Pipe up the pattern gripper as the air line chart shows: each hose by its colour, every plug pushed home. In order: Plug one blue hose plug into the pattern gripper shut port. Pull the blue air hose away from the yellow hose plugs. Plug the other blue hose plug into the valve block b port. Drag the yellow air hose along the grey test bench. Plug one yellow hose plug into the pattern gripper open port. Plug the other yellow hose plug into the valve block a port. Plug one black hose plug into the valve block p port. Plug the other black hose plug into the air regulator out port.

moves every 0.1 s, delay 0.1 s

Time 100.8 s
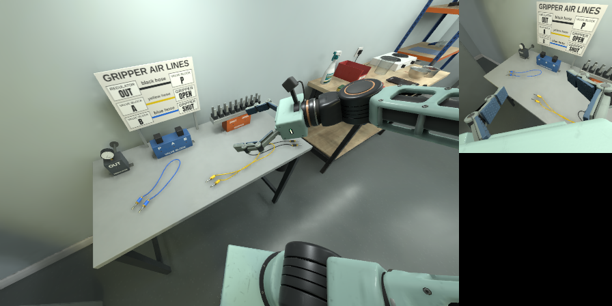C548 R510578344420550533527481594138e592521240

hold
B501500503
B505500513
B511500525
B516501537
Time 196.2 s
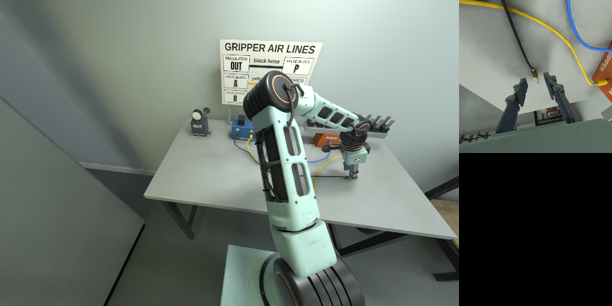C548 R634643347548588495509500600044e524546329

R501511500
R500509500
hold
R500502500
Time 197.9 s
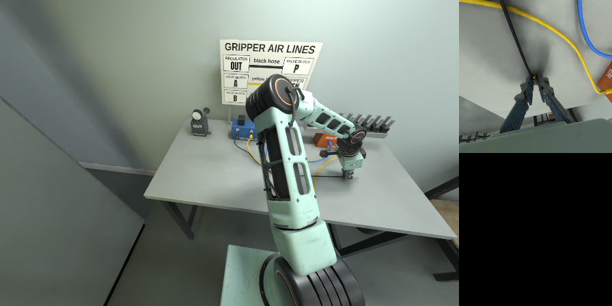C548 R635647347548588496508500600014e524548331

hold
Re508487494
Re516476488
R499499500e518474485
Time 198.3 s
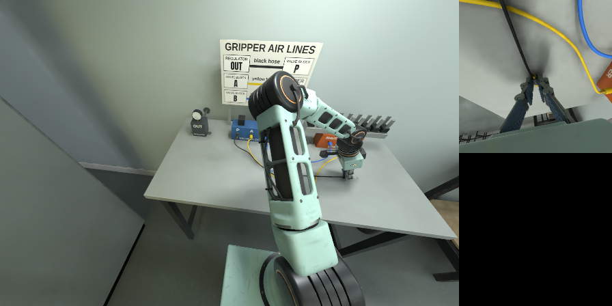C548 R635648347548588496508500600014e527543328

Re518477485
R500499501e517480486
Re517483487
R500499500e516484487
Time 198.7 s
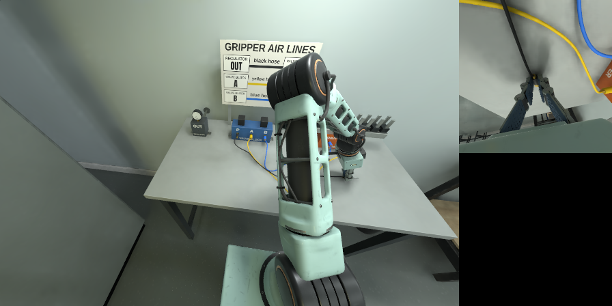C548 R634648347548588496508500600014e535534322

R500498500e516486488
R499495496e513484486
R495487489e503482482
R490478480e492478476
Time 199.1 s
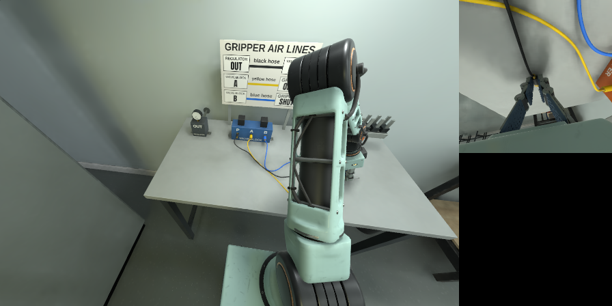C548 R633645344548588496508500600014e539527316

R487468472e484473469
R481465469500499499500e479471463
R471467472499497500500e474472457
R461474481499494500500
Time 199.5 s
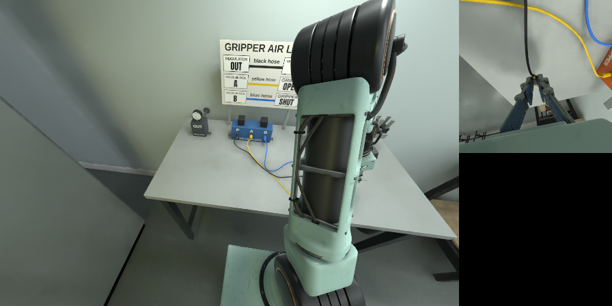C548 R625631332548588499505499600014e531515299

R453485494499492500500
R448494504498490500500
R445499510498489500500
R444500512499488500500
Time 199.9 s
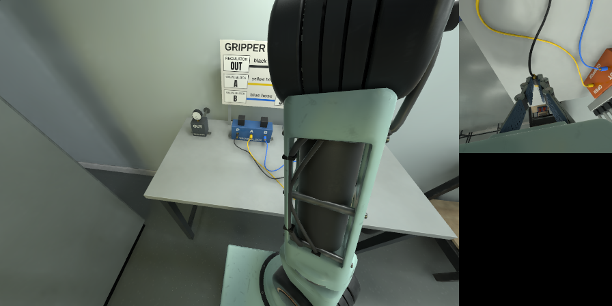C548 R603626333548587505490499600014e519509283

R444500512499488501500
R445500512499488501500
R446500512500488501500
R445500512500488501500
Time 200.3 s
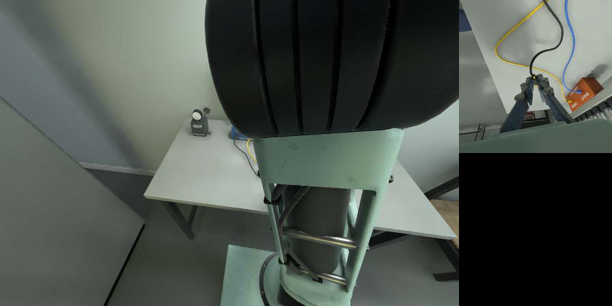C548 R579626339546587514472500596014e510509272

R445499512500487500500
R445499512499487500500
R445500512499488501500
R445500513500488501500
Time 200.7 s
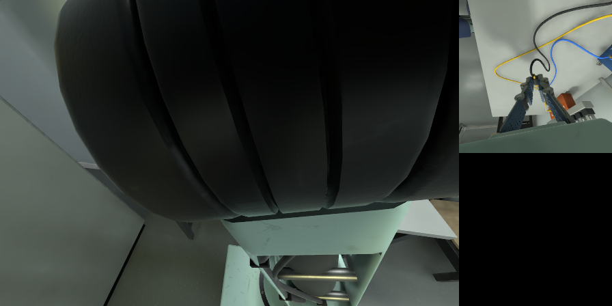C548 R555626344544587522455500589014e503510264

R445499513500487501500
R445499512500488501500
R445499513500488501500
R445499512500487501500
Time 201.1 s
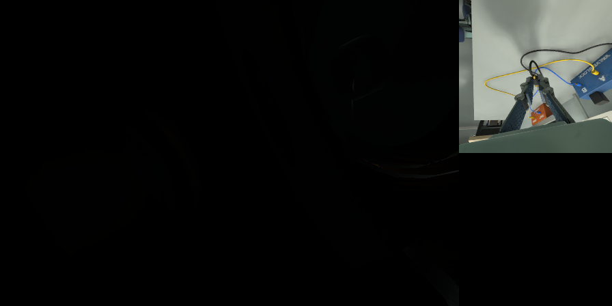C548 R531625350539587529439500580014e498511259

R445499512500487501500
R446499512500488501500
R446499513500488501500
R446499513500487501500
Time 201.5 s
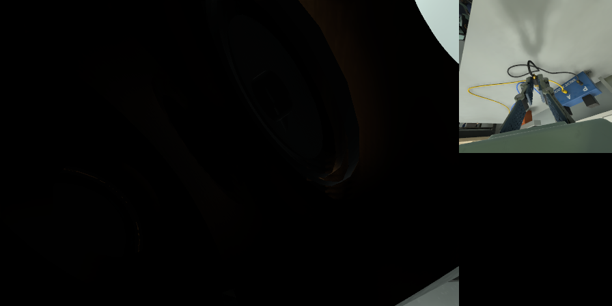C548 R507625355533587536426500567014e493514258

R446498512500487501500
R446498512500488501500
R445499512501488501500
R447499512501488501500
